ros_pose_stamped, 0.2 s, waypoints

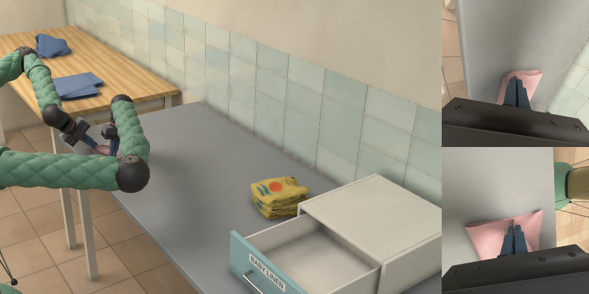R 653 -115 22, -24 7 -97, -97 7 24, 3. L 622 -4 27, 66 -11 -74, 74 -6 67, 2. Base. Camera -136 -1909 1020, 53 72 -45, 81 -59 1
right_pose: {position: {x: 0.6528, y: -0.1153, z: 0.0216}, orientation: {x: 0.672, y: -0.730, z: -0.107, w: 0.064}}
right_gripper: {position: 0.0025}
left_pose: {position: {x: 0.6219, y: -0.0037, z: 0.0269}, orientation: {x: 0.693, y: 0.625, z: 0.223, w: 0.283}}
left_gripper: {position: 0.0018}
base: {forward: 0.0000, left: 0.0000, turn_left: 0.000}

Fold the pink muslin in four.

right_pose: {position: {x: 0.6543, y: -0.1159, z: 0.0302}, orientation: {x: 0.666, y: -0.740, z: -0.085, w: 0.039}}
right_gripper: {position: 0.0003}
left_pose: {position: {x: 0.6297, y: -0.0053, z: 0.0397}, orientation: {x: 0.705, y: 0.623, z: 0.205, w: 0.270}}
left_gripper: {position: 0.0000}
